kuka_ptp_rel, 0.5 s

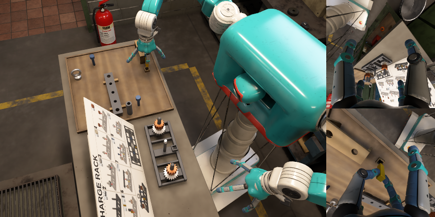R joints 83 109 -100 132 -88 65 148, 292 -441 91, 0 0 -100, 35 94 0, 8, tips 0 -11 123, 78 0 121, 0 10 123, -84 0 118. L joints 122 88 -119 137 -75 44 134, 351 230 189, 18 -36 -92, 33 90 -28, 126, tips 0 73 123, 73 0 123, 0 -73 123, -73 0 123. Torso joints 455. Camera 699 290 1005, -31 -43 -85, -85 53 3

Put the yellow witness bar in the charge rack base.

R: PTP_REL {A1 9.45, A2 -2.08, A3 3.84, A4 2.84, A5 7.22, A6 9.22, A7 5.95}
R: GRIP(0.0)
L: PTP_REL {A1 0.01, A2 -0.04, A3 0.02, A4 -0.06, A5 0.07, A6 0.02, A7 -0.03}
